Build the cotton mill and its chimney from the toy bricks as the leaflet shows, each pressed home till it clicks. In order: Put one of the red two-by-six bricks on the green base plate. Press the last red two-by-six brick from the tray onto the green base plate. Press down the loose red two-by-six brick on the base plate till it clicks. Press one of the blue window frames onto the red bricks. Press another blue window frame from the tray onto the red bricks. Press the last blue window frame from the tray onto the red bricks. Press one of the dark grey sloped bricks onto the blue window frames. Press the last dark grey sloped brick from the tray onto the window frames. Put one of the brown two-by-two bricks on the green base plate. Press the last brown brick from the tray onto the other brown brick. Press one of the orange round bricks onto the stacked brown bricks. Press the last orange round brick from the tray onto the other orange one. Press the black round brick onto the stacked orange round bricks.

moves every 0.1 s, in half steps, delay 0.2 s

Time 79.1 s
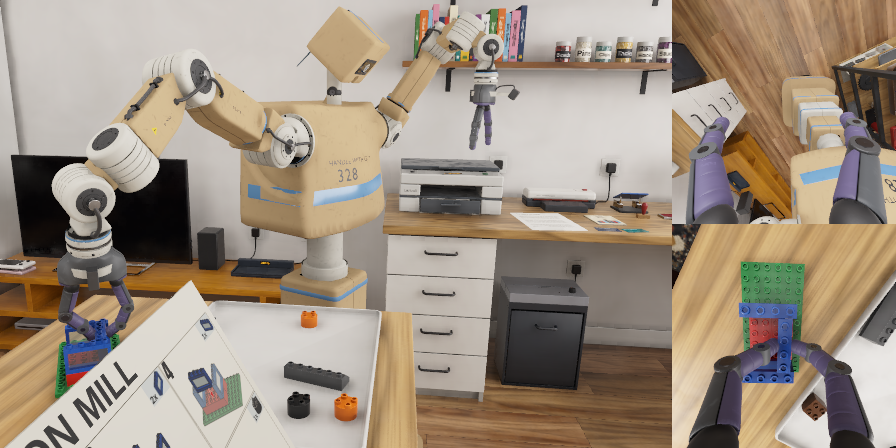C514 R407593446492597523592498540009t500488645i500513645e432497482 L593534609499600499451499413126t500575646i500426647e572467662

R504512506
R498518504i500468482
hold
Ri500477487
R499492502
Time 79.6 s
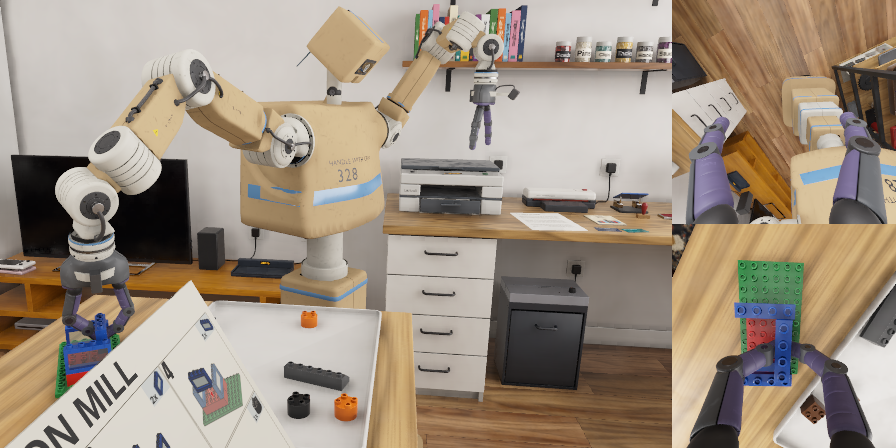C514 R407596446492597524592498540000t500493643i500505642e431499482 L593534609499600499451499413126t500575646i500426647e572467662

R500486504
hold
hold
R499496502
hold
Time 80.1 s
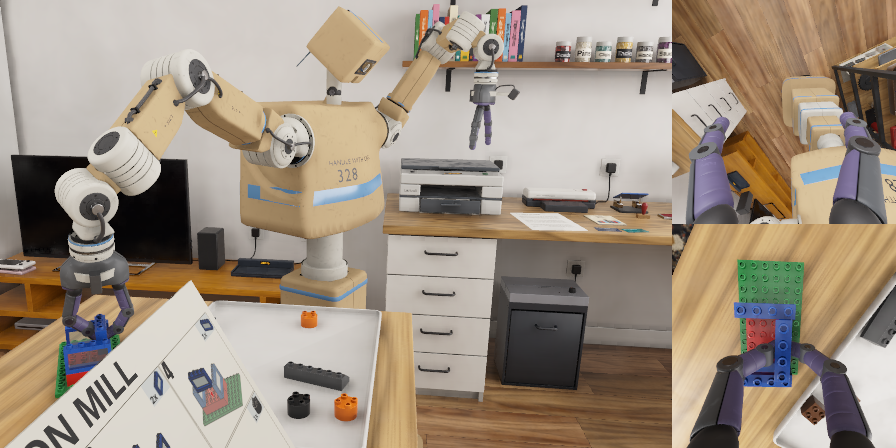C514 R407595446492597523592498540000t500493643i500505642e432498482 L593534609499600499451499413126t500575646i500426647e572467662

R499492502t500518490i500477487
R499480502
R499464502
R500458504
R500462504
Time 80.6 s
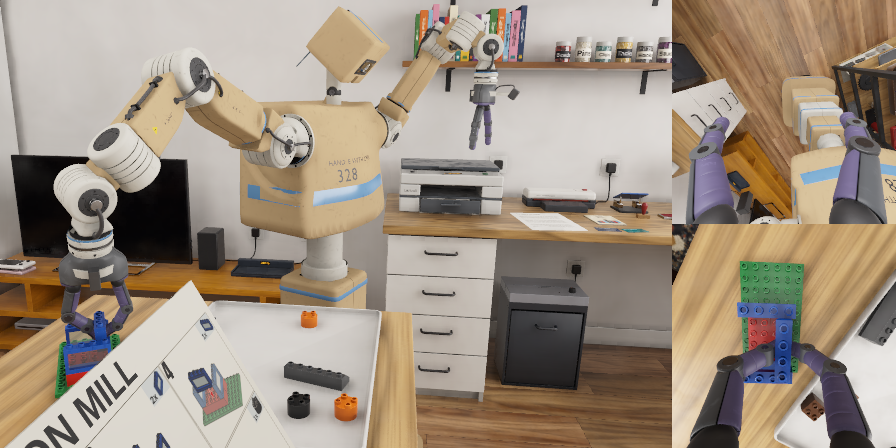C514 R407591446492597523592498540000t500493643i500505642e432496483 L593534609499600499451499413126t500575646i500426647e572467662

R500476504
R499488502
hold
R499498502
hold
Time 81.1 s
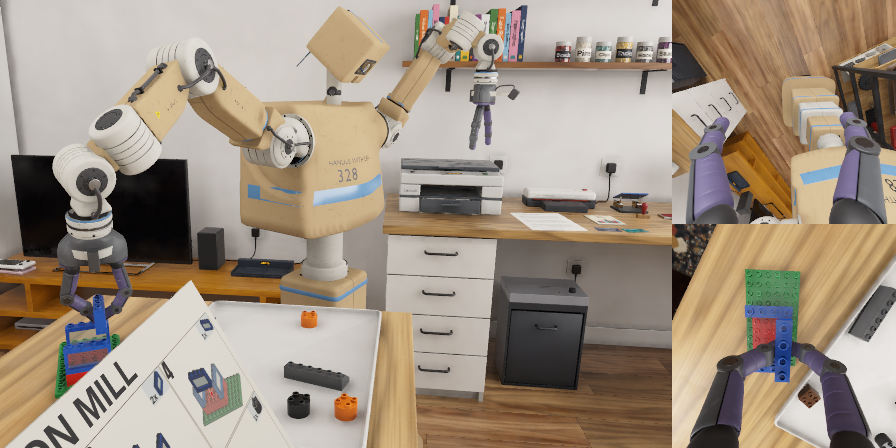C514 R407586446492597523592498540000t500493643i500505642e433493484 L593534609499600499451499413126t500575646i500426647e572467662

hold
R505500504492500499500t500518490i500478488
R508502506486500498500
R506502507486500497500
R500502504491500496500
R498502504491500496500
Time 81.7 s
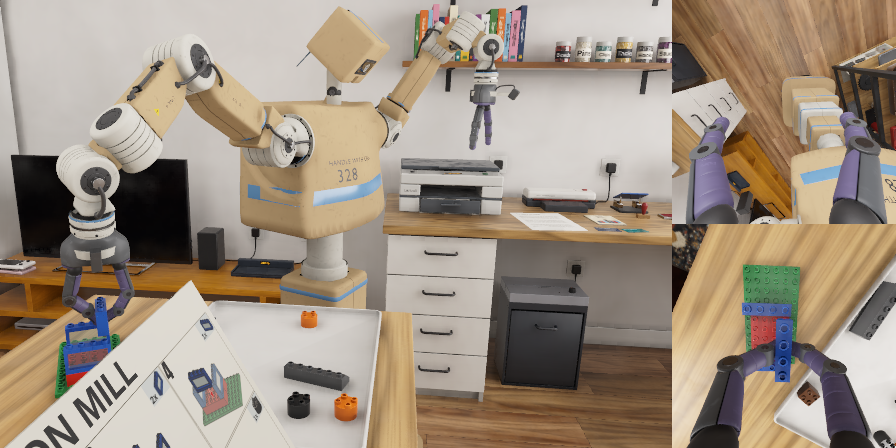C514 R408587446493598517592500540000t500493643i500506643e429490488 L593534609499600499451499413126t500575646i500426647e572467662

R498502504487500495500
R498502506
R498502506
R498500506
R497498507
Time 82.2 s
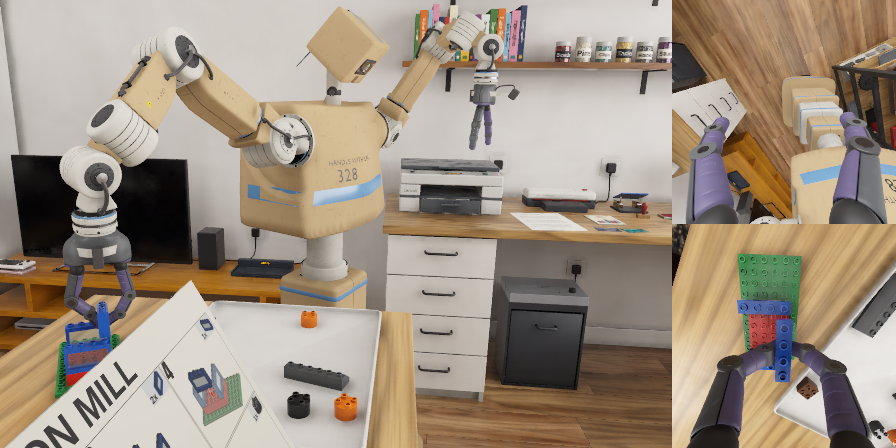C514 R408589446496599510592500540000t500493643i500506643e425489492 L593534609499600499451499413126t500575646i500426647e572467662

R497498507502500501500
R498498506506500502500
R501500503508500506500
R503502499510500506500
R503504497513500505500
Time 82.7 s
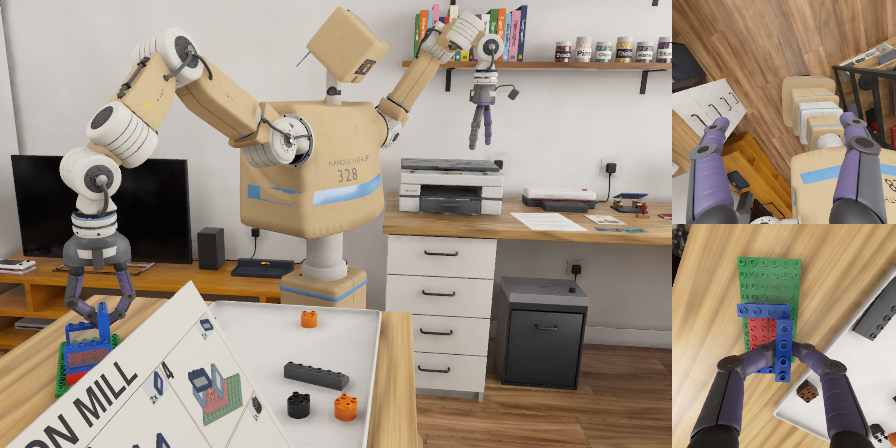C514 R408589447495599512592500540000t500493643i500506643e427490490 L593534609499600499451499413126t500575646i500426647e572467662

R501506498513500505500
R500510500509500504500
R500512500
R500508500
hold
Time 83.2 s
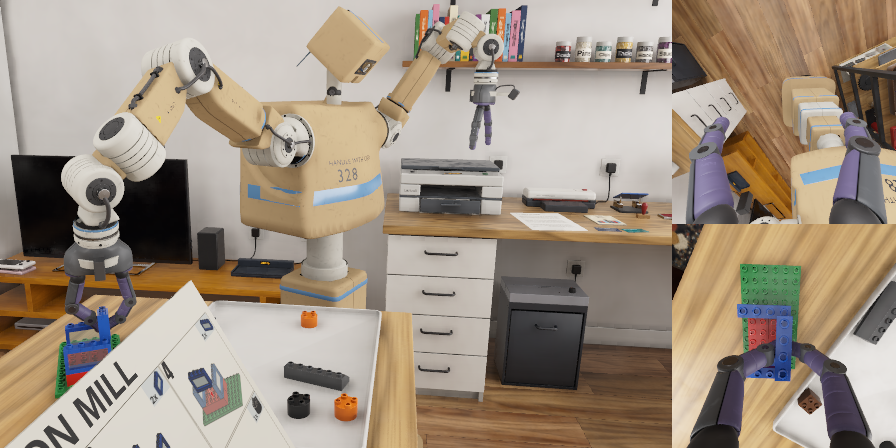C514 R408591447490597521592500540000t500493643i500506643e432494484 L593534609499600499451499413126t500575646i500426647e572467662

hold
R501492503
R501480503
R498472504
R498472504
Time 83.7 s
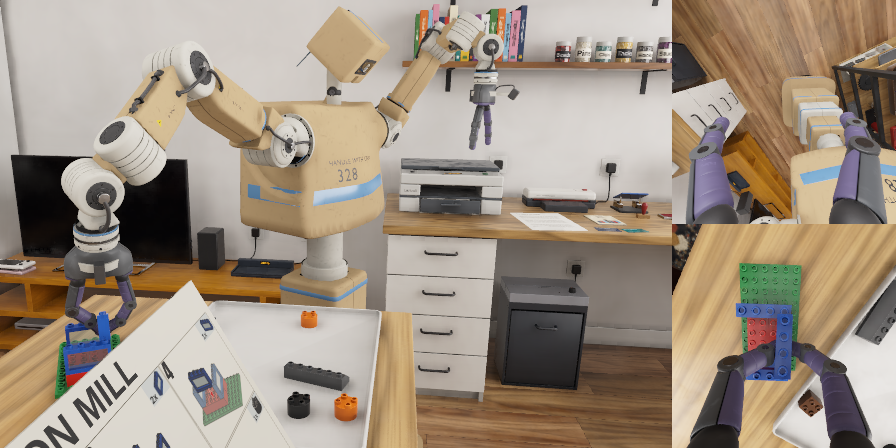C514 R408590446490597521592500540000t500493643i500506643e432494484 L593534609499600499451499413126t500575646i500426647e572467662

R500480504
Rt500519489
hold
hold
R499496502506498502500
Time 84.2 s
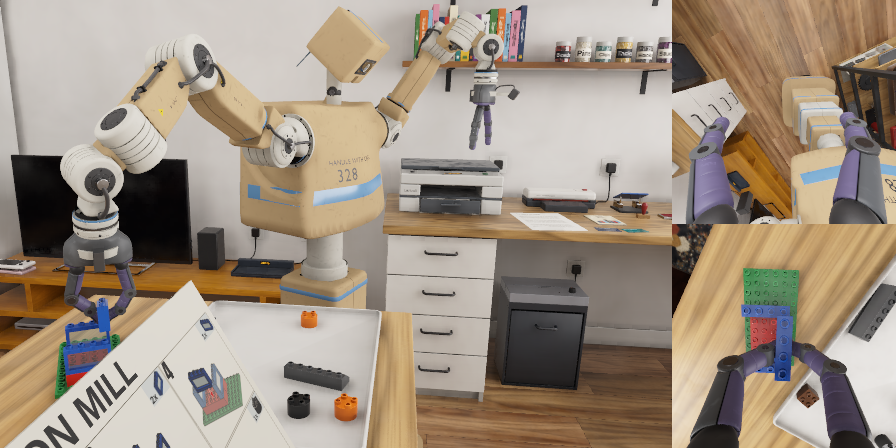C514 R408587446490597521592500540000t500494643i500506643e433492485 L593534609499600499451499413126t500575646i500426647e572467662

R499494502511498505500
R500494500516500509500
R500496500518500509500
R500498500516500509500
R499498502511500505500
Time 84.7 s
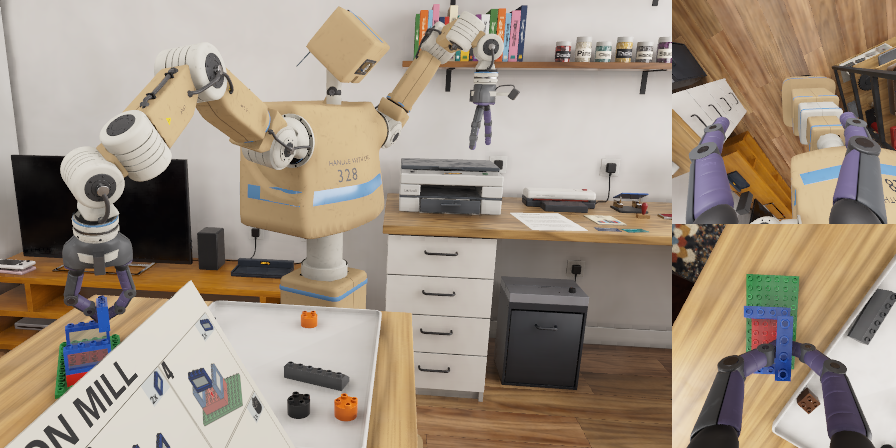C514 R408586446485594531591501541000t500494643i500506643e440496479 L593534609499600499451499413126t500575646i500426647e572467662

R498496504507500503500
hold
hold
R499496502500500500500
hold
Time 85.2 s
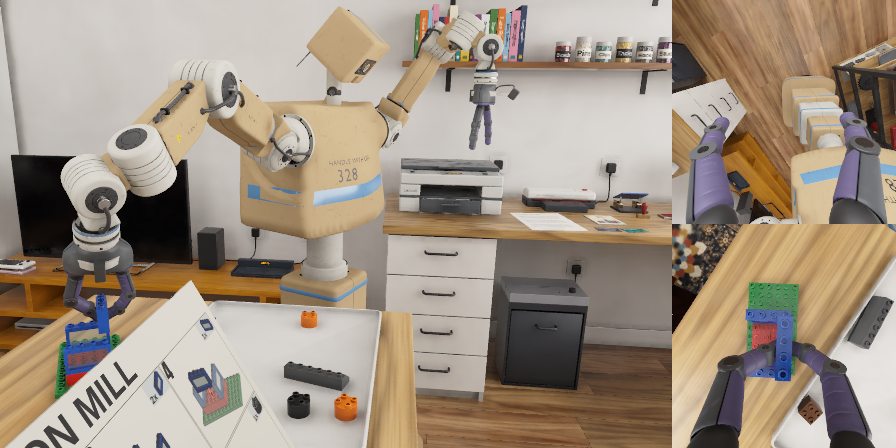C514 R408586446483591537591501541000t500494643i500506643e444500477 L593534609499600499451499413126t500575646i500426647e572467662

hold
hold
R500500504493500497500
R498504504483500493500
R498504504480500492500
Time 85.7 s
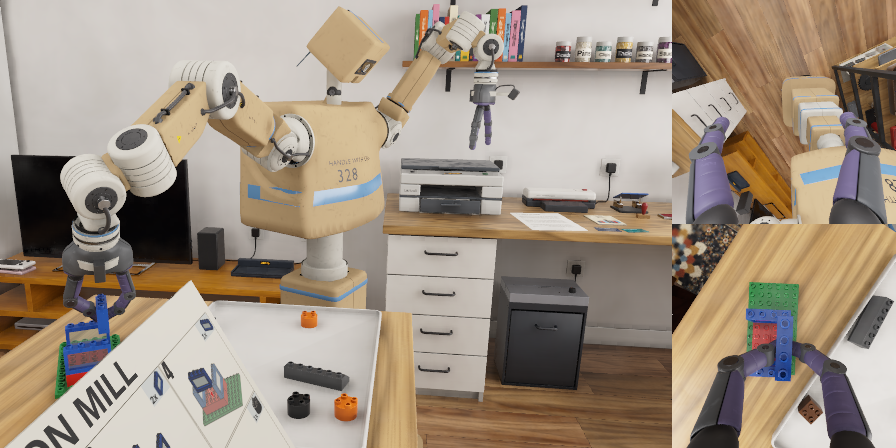C514 R408587446483592536591501541000t500494643i500506643e443499477 L593534609499600499451499413126t500575646i500426647e572467662

R498502506483500493500
R498502506
R498502506
R500502506
R499500508
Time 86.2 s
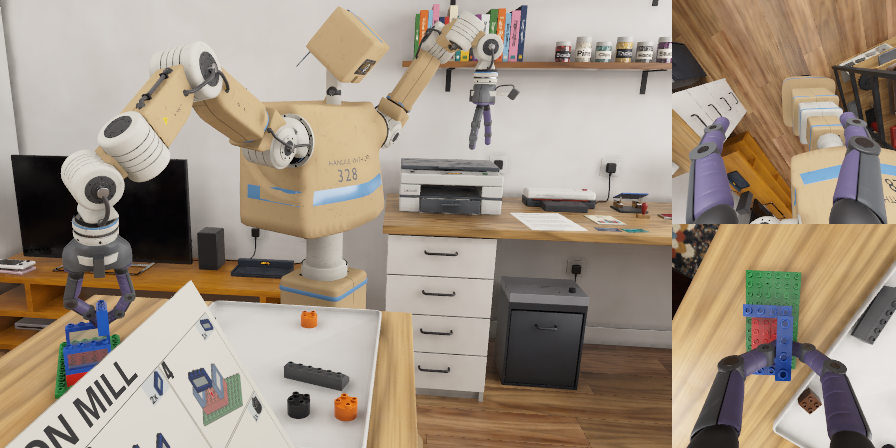C514 R408588446488596525591501541000t500494643i500506643e435494482 L593534609499600499451499413126t500575646i500426647e572467662

R497498507502500501500
R498498506504500502500
R499500502509500504500
R501502498513500505500
R501506498512500507500
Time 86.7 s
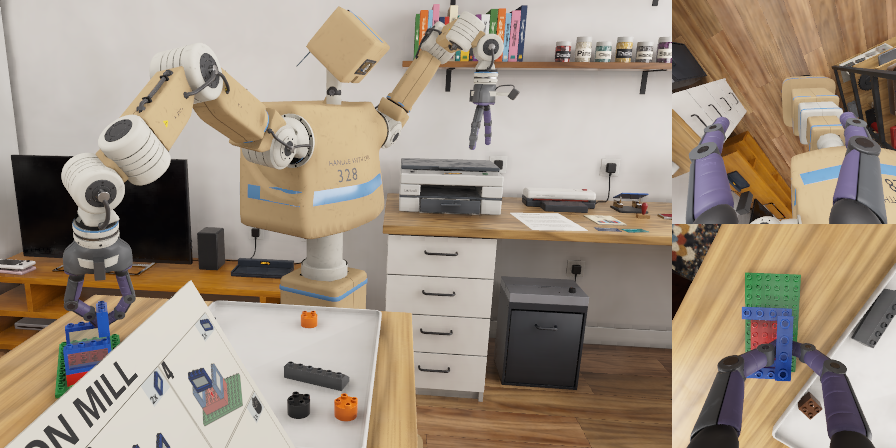C514 R408589447486595528591501541000t500494643i500506643e437496481 L593534609499600499451499413126t500575646i500426647e572467662

R501506498510500506500
R502508501507500503500
R499510502506500502500
hold
hold
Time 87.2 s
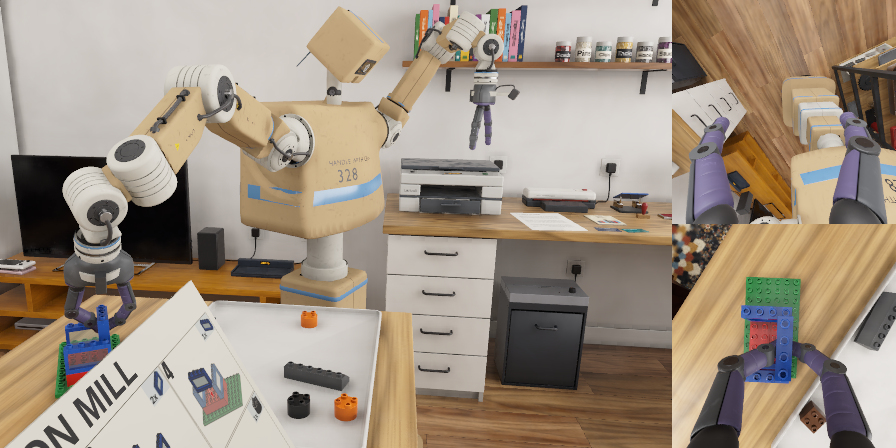C514 R408592446482591537591501541000t500494643i500506643e443503476 L593534609499600499451499413126t500575646i500426647e572467662

R500498504
hold
hold
hold
R501504503498500499500i500478488
R501514503
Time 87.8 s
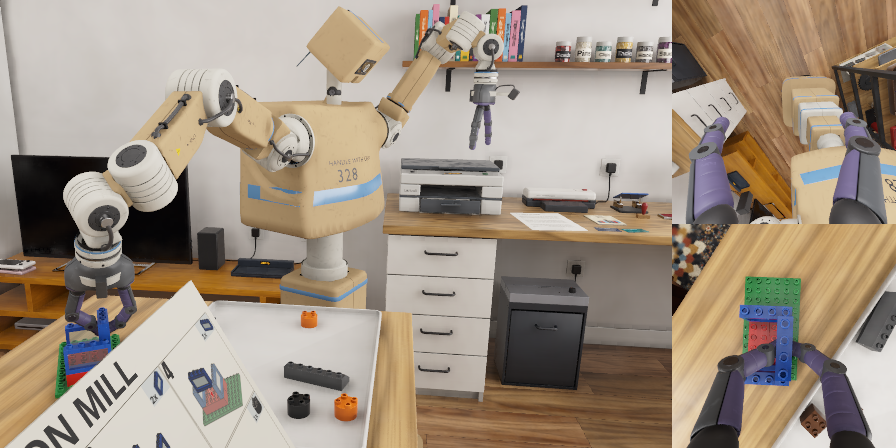C514 R408592446482591537591501541000t500494643i500506643e443503475 L593534609499600499451499413126t500575646i500426647e572467662

R500520504
R498520504
R499516502
R501510503
R502502505
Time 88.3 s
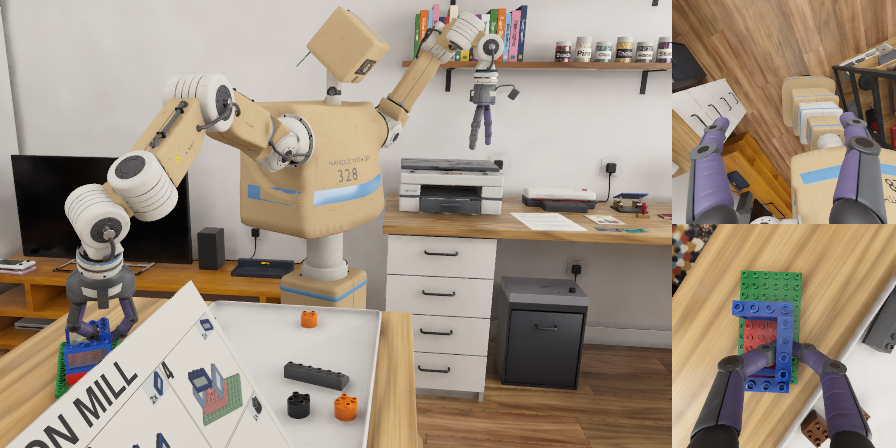C514 R408598446482591537591501541000t500494643i500506643e442506475 L593534609499600499451499413126t500575646i500426647e572467662

R504498506
R500498504
R496500500
R492500499
R491500501
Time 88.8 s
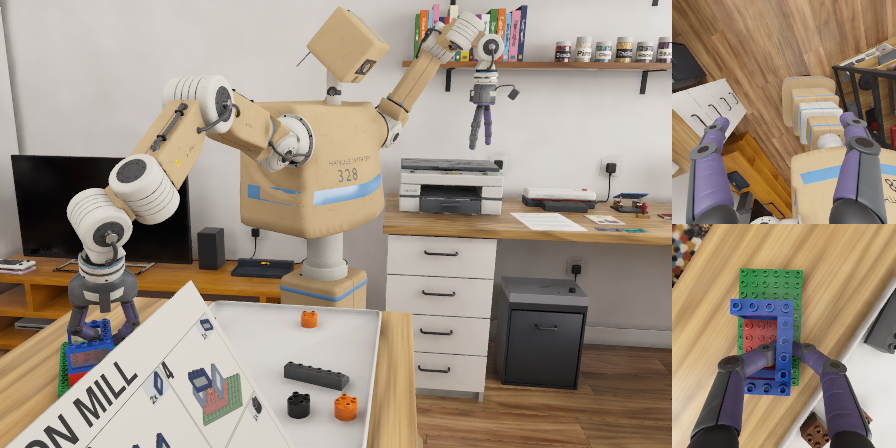C514 R408598446482591537591501541000t500494643i500506643e441507475 L593534609499600499451499413126t500575646i500426647e572467662

R495500502
R500500504
R506502507
R508504508
R504508506
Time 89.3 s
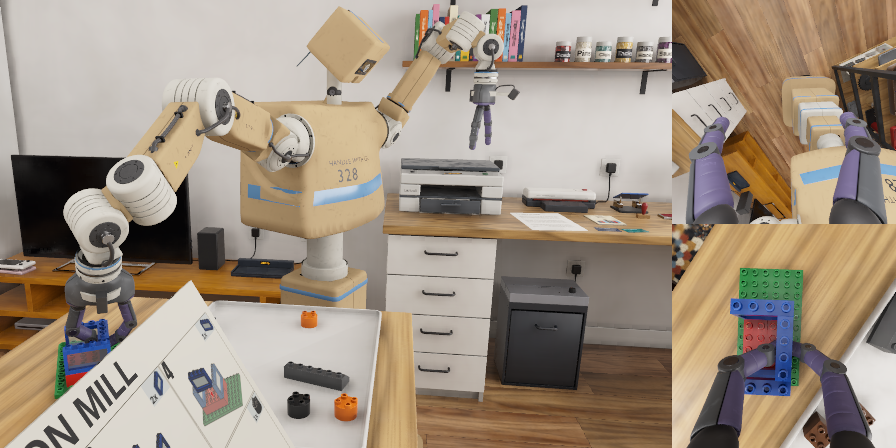C514 R408598446482591536591502541000t500494643i500506643e441507475 L593534609499600499451499413126t500575646i500426647e572467662

R498514504
R497514503
hold
R498504504
R498500504
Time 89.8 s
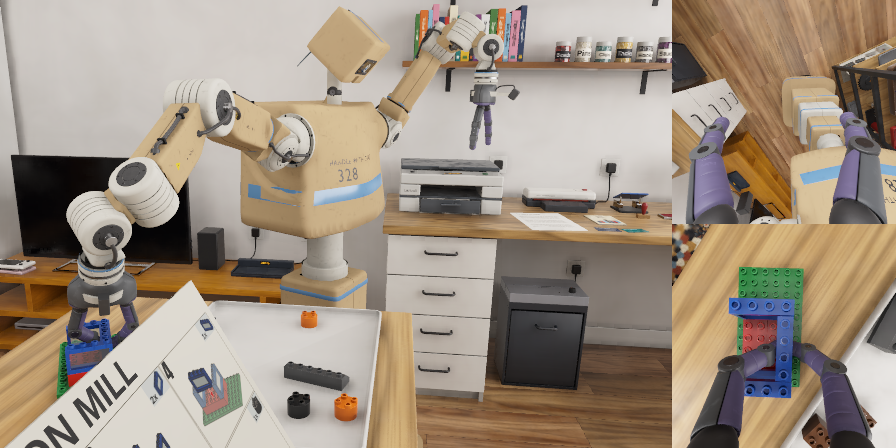C514 R408599446482591536591502541000t500494643i500507643e442508474 L593534610499600499451499413126t500575646i500426647e572467662

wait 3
R498498504t500510495i500488495
Rt500501500i500499500
R498496504t500498500i500502500
R498492504t500496500i500504500
R498478504t500491501i500508501
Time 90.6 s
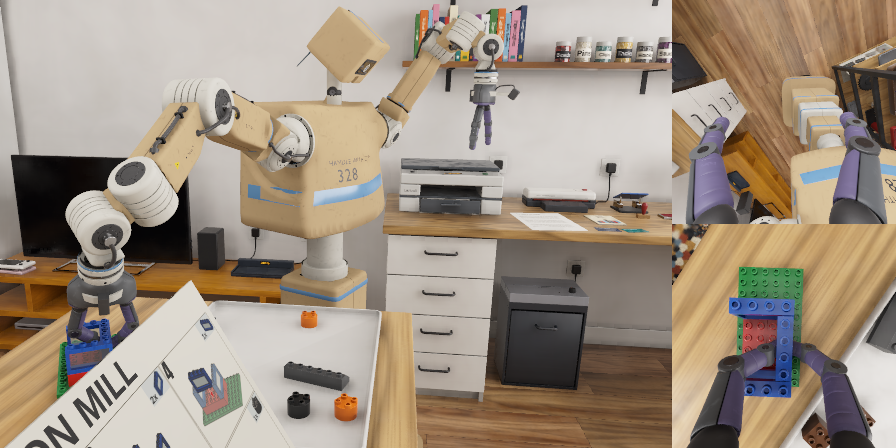C514 R408599446482591537591501541000t500493644i500508644e441507475 L593534609499600499451499413126t500575646i500426647e572467662

R501458503498502499500t500489501i500511502
R507432503498504499500t500491502i500508502
R521418502496508500500t500494501i500506502
R552426500490516502500
R581446497486524503500i500501501
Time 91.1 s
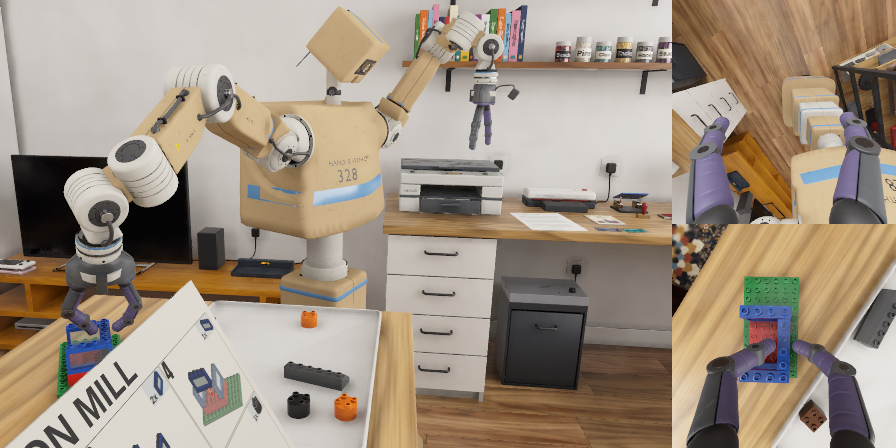C514 R410587446484592535592502538021t500481645i500519646e443499477 L593533609499600499451499413126t500575646i500426647e572467662

R600468494482528501500
R605486492482530501500
R609500493482532501500
R612506492481534499500
R612508492482534497500
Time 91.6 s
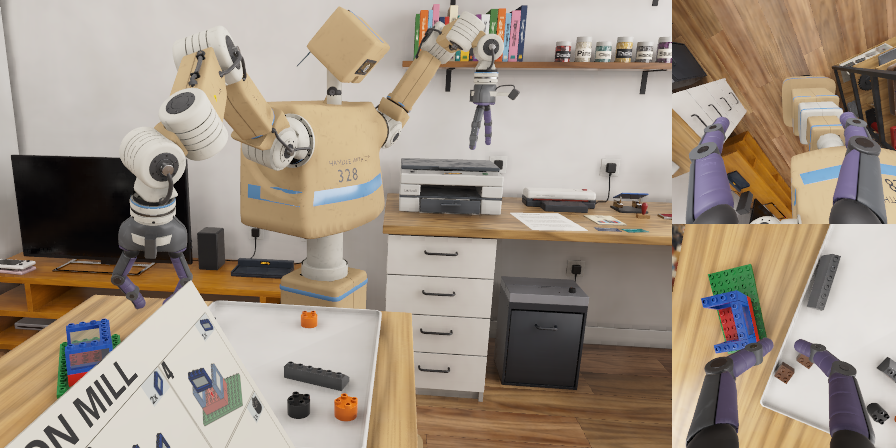C514 R434580443488596524599509514024t500479646i500520647e444488483 L593534609499600499451499413126t500575646i500426647e572467662

R610508491482532497500
R612510492483532495500
R609512493483534495500e516512487
R609514493483534493500e523514486
R609514493483532493500
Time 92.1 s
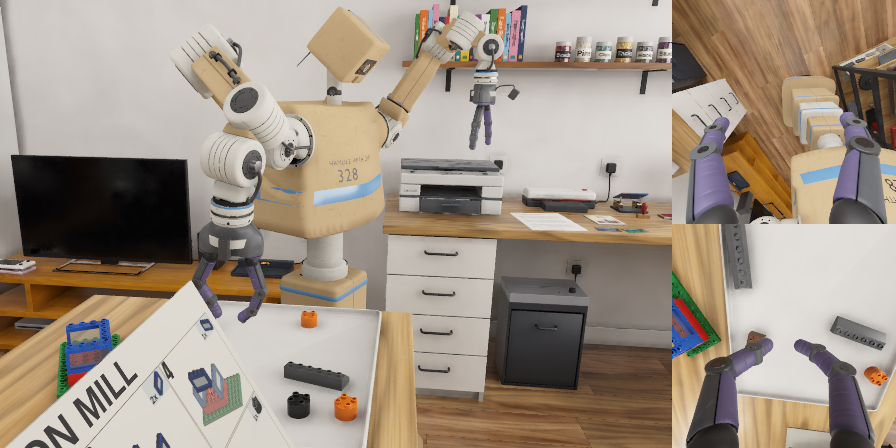C514 R463583440495599511598507483024t500479646i500520647e445490482 L593534609499600499451499413126t500575646i500426647e572467662

R603516493486528492500
R594520493490522494500
R571526497493514495500
R544528499497506497500
R518522499
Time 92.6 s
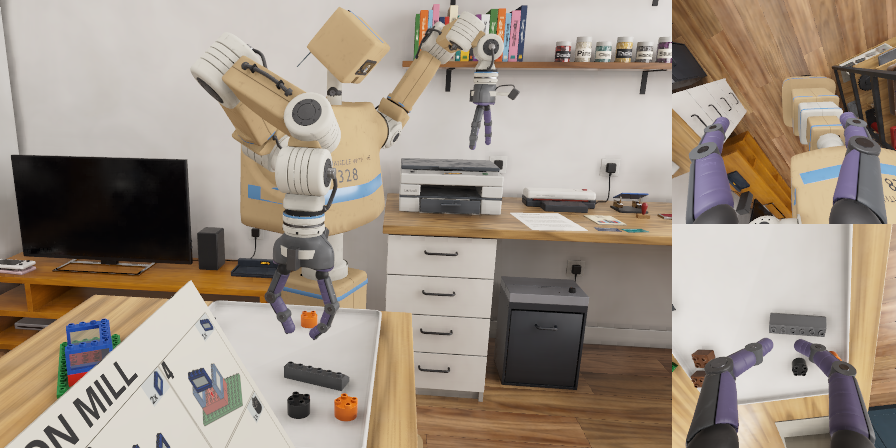C514 R488588437500600501592501462024t500479646i500520647e455494477 L593534609499600499451499413126t500575646i500426647e572467662

R504514500499500497500
R499506502
hold
R498496504
hold
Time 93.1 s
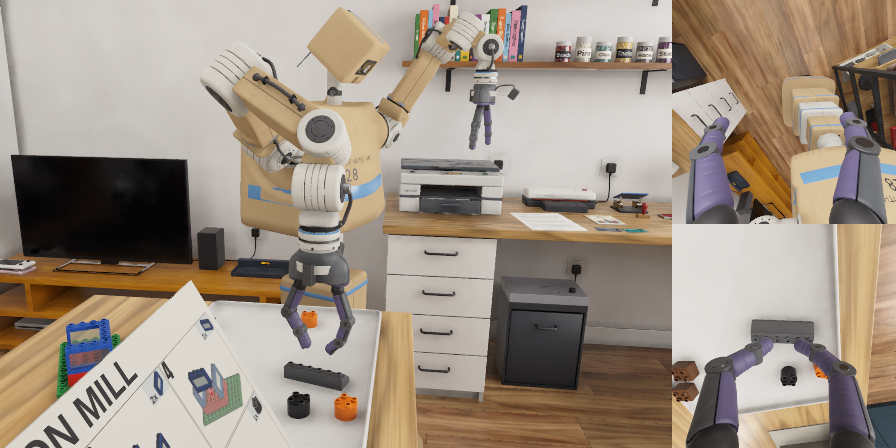C514 R491592437501600500592499461024t500479646i500520647e456496476 L593533609499600499451499413126t500575646i500426647e572467662

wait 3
Rt500488501i500513500
Rt500476501i500525500
Rt500466500i500535500
Rt500466500i500535500
Rt500478499i500524499
hold
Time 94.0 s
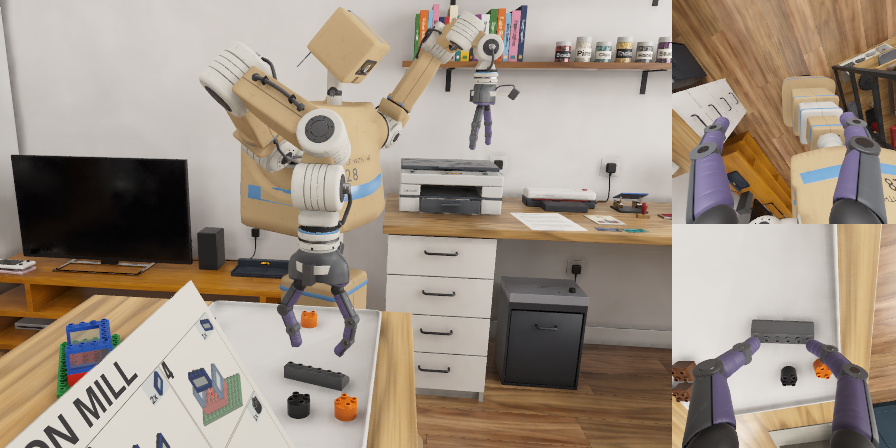C514 R490592437501600500592499461077t500452647i500546648e456496476 L593534609499600499451499413126t500575646i500426647e572467662

hold
hold
hold
hold
hold
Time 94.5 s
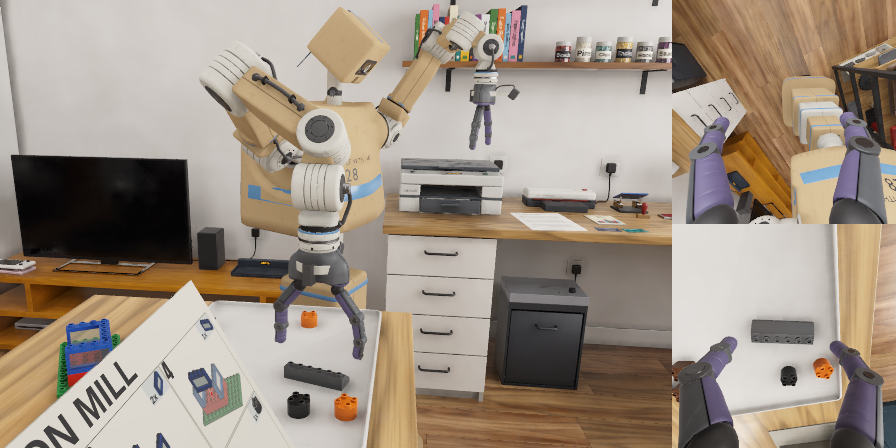C514 R490592437501600500592499461110t500436646i500563647e456496476 L593534609499600499451499413126t500575646i500426647e572467662

hold
R498504504
R498518504
R497530503
R496538500
R497536503
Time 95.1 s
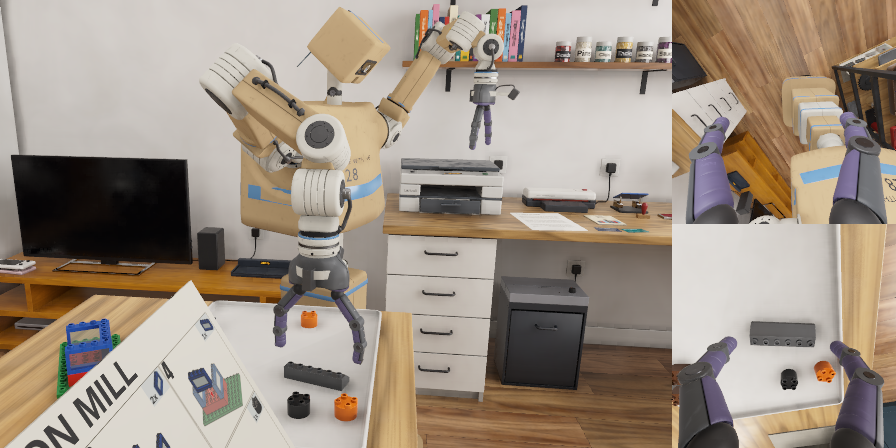C514 R490596437501600500592499461111t500436646i500563647e457498475 L593534609499600499451499413126t500575646i500426647e572467662

R497528503
R497514503
R498504504
hold
hold
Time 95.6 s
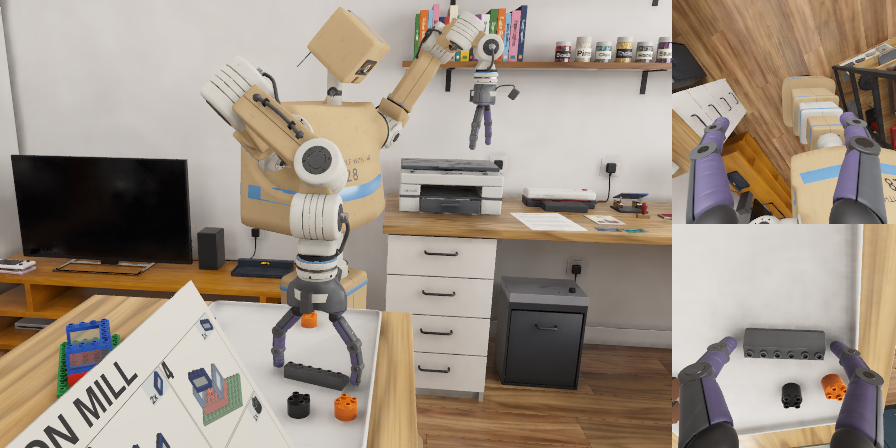C514 R490603437501600500592499461111t500436646i500563647e457502474 L593534609499600499451499413126t500575646i500426647e572467662

hold
Rt500513500i500488500
hold
Ri500488500
Rt500503500i500495500
Rt500503502i500485501
Rt500514502i500470499
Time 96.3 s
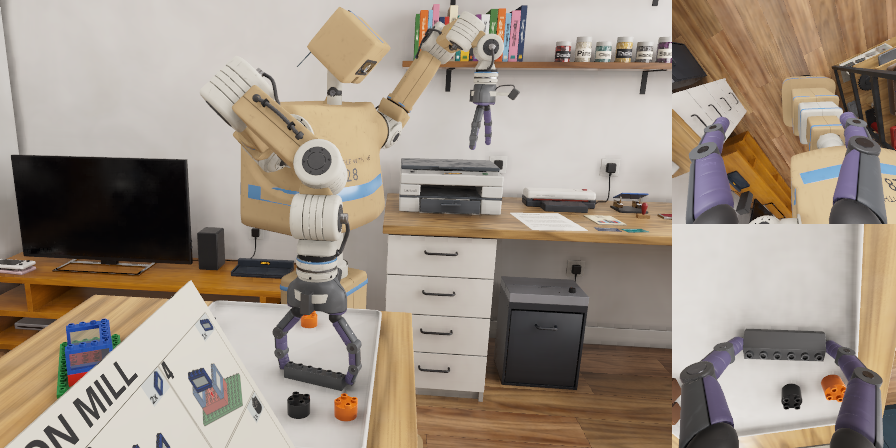C514 R490603437501600500592499461092t500446646i500555646e457502474 L593534609499600499451499413126t500575646i500426647e572467662

Rt500524500i500458495
Rt500526499i500462495
R499492502t500531497i500459492
R497480501
R499464502
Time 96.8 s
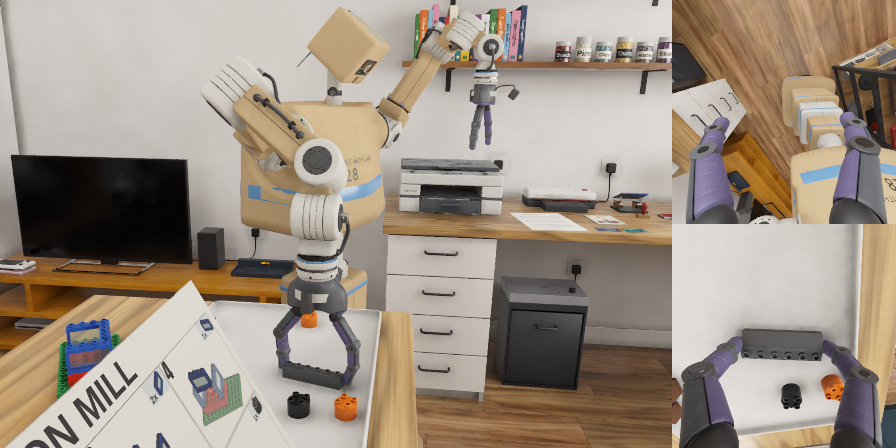C514 R490603437501600500592499461089t500445647i500551647e457502474 L593534609499600499451499413126t500575646i500426647e572467662

R500450504t500528497
R500446504
R498450504
R498464504
hold
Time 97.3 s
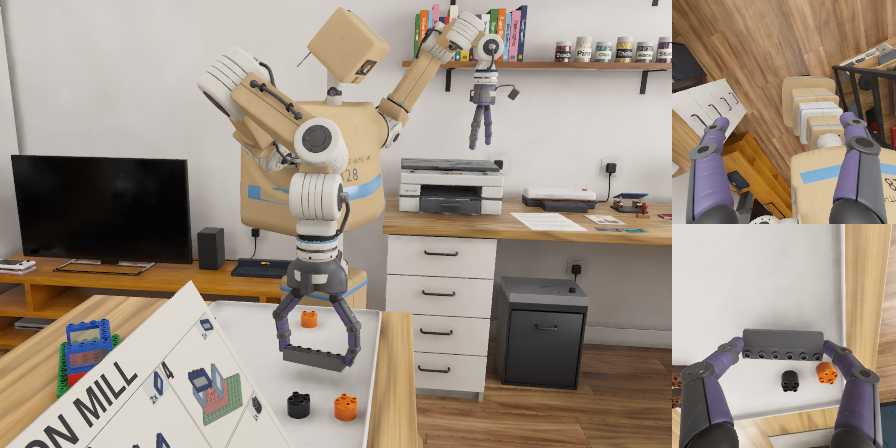C514 R490593437501600500592499461089t500446646i500551647e455496476 L593534609499600499451499413126t500575646i500426647e572467662

hold
hold
R481492505
R458490507
R432488509500504500500
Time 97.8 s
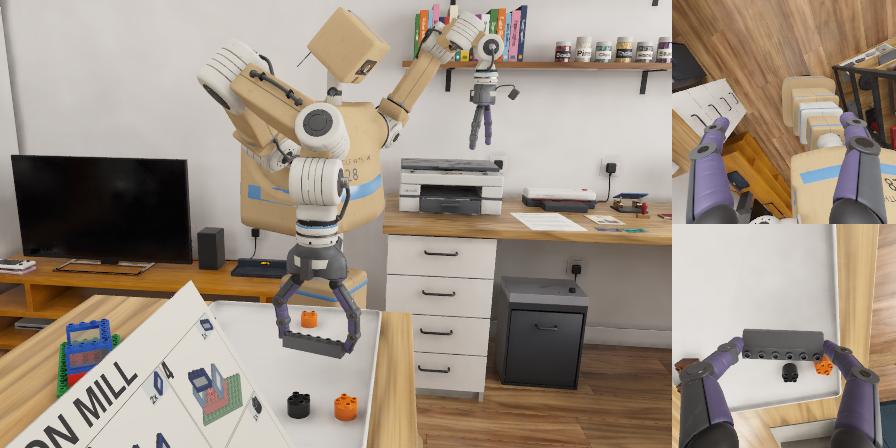C514 R490590437501600500592499461089t500446646i500551647e454495477 L593534609499600499451499413126t500575646i500426647e572467662

R416486511500510500500e437496515
R399484514499520502500
R392482516499528502500
R389484517501534503500
R387484516501536503500
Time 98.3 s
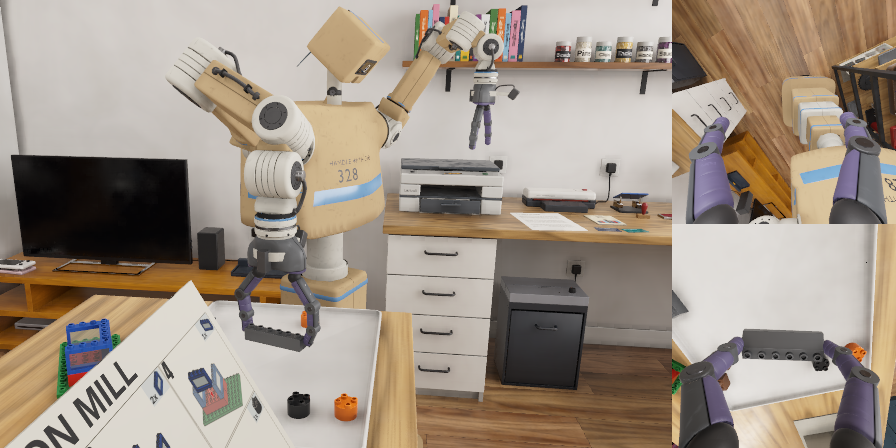C514 R469588439501600500588499452089t500446646i500551647e435495482 L593533609499600499451499413126t500575646i500426647e572467662

R390484515501534503500
R388482514499534502500
R388482514499536502500
R390484515501536503500
R392486516502534501500e477490529
